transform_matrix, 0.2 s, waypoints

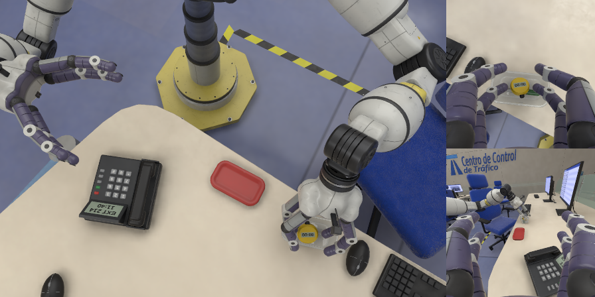R 648 -117 311, 22 97 -7, 97 -23 -5, 202, tips 29 -117 235, 29 116 235, -29 116 235, -29 -116 235. L 837 496 77, 55 1 -84, 3 -100 0, 68, tips 29 47 234, 29 -47 234, -29 -47 235, -29 47 234. Camera 895 253 1031, -28 -5 -96, -17 99 0
right matrix: 0.068 0.972 0.223 0.648 0.056 -0.227 0.972 -0.117 0.996 -0.054 -0.070 0.311; gripper: 0.202; thumb: 0.029 -0.117 0.235; index: 0.029 0.116 0.235; middle: -0.029 0.116 0.235; ring: -0.029 -0.116 0.235
left matrix: 0.836 0.028 0.548 0.837 0.024 -1.000 0.015 0.496 0.549 0.001 -0.836 0.077; gripper: 0.068; thumb: 0.029 0.047 0.234; index: 0.029 -0.047 0.234; middle: -0.029 -0.047 0.235; ring: -0.029 0.047 0.234

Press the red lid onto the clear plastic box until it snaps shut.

left matrix: 0.836 0.028 0.548 0.837 0.024 -1.000 0.015 0.496 0.549 0.001 -0.836 0.086; index: 0.029 -0.046 0.234; ring: -0.029 0.047 0.235
